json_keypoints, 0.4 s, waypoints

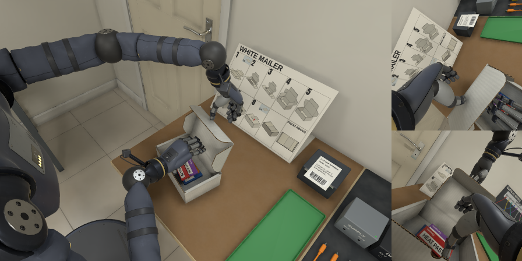R 500 -61 911, 63 11 -77, 75 14 64, 96, tips 15 -34 108, 21 81 126, 4 82 125, -12 82 122, -27 87 110. L 626 -61 1009, -28 11 -95, -88 38 30, 48, tips 15 -15 125, 21 -78 126, 4 -78 126, -13 -79 122, -27 -81 109. Base. Camera 245 -478 1569, 37 55 -75, 84 -55 1
{"right": {"points": [424.2, -73.8, 1002.8, 456.2, -68.8, 873.5, 543.8, -52.6, 947.9], "thumb": [14.9, -33.8, 108.3], "index": [20.7, 80.9, 125.6], "middle": [3.8, 81.9, 125.5], "ring": [-12.3, 81.6, 121.6], "little": [-27.1, 87.1, 109.8]}, "left": {"points": [659.3, -74.3, 1123.7, 596.2, -48.0, 1019.4, 655.6, -73.5, 999.0], "thumb": [15.4, -15.3, 124.9], "index": [20.8, -77.9, 125.6], "middle": [4.0, -78.2, 125.6], "ring": [-12.7, -78.9, 121.7], "little": [-27.2, -80.8, 108.9]}, "base": [0.0, 0.0, 0.000]}

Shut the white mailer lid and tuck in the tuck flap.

{"right": {"points": [422.5, -152.1, 1011.3, 450.0, -141.3, 885.3, 523.0, -110.7, 941.1], "thumb": [15.0, -9.3, 122.3], "index": [20.7, 69.5, 124.7], "middle": [3.9, 72.7, 125.0], "ring": [-12.3, 69.6, 121.6], "little": [-27.1, 72.3, 109.0]}, "left": {"points": [630.8, -70.1, 1114.2, 577.0, -47.2, 1005.3, 630.4, -70.0, 990.5], "thumb": [15.1, -18.2, 124.3], "index": [20.8, -74.3, 125.4], "middle": [4.1, -75.1, 125.4], "ring": [-12.7, -76.0, 121.7], "little": [-27.2, -77.9, 108.9]}}
